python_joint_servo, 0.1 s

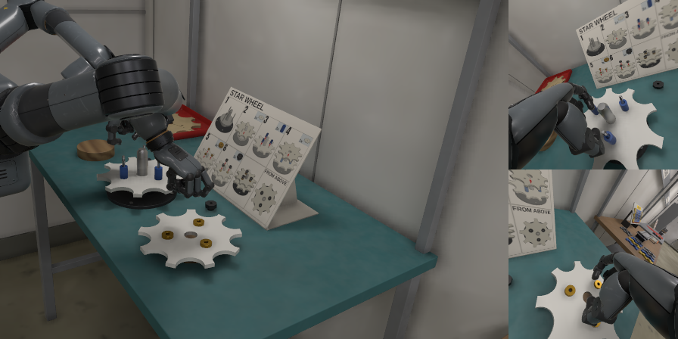R joints 124 94 -126 133 -110 87 -50, 422 -298 987, 9 4 -100, 35 -94 0, 19, tips 17 22 107, 26 71 108, 6 44 73, -13 40 65. L joints 109 54 -88 125 -108 80 -63, 427 -5 1023, 4 -16 -99, -96 -29 0, 21, tips 17 -20 108, 26 -72 109, 6 -44 74, -13 -40 66. Torso joints 635. Base. Camera -216 -1130 1539, 65 64 -41, 72 -68 9
right.servo_j([2.156, 1.637, -2.191, 2.313, -1.914, 1.512, -0.878])
right.gripper.move(0.019)
right.move_thumb(0.017, 0.022, 0.107)
right.move_index(0.026, 0.071, 0.108)
right.move_middle(0.006, 0.044, 0.073)
right.move_ring(-0.013, 0.040, 0.065)
left.servo_j([1.894, 0.943, -1.529, 2.177, -1.886, 1.404, -1.102])
left.gripper.move(0.021)
left.move_thumb(0.017, -0.020, 0.108)
left.move_index(0.026, -0.072, 0.109)
left.move_middle(0.006, -0.044, 0.074)
left.move_ring(-0.013, -0.040, 0.066)
torso.move(0.635)
base.move(0.000, 0.000, 0.000)

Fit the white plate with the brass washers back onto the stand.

right.servo_j([2.137, 1.995, -2.213, 2.416, -2.113, 1.425, -1.230])
right.gripper.move(0.022)
right.move_thumb(0.017, 0.020, 0.107)
right.move_index(0.026, 0.073, 0.109)
right.move_middle(0.006, 0.044, 0.075)
right.move_ring(-0.013, 0.040, 0.066)
left.servo_j([1.908, 0.718, -1.512, 2.044, -1.888, 1.446, -1.019])
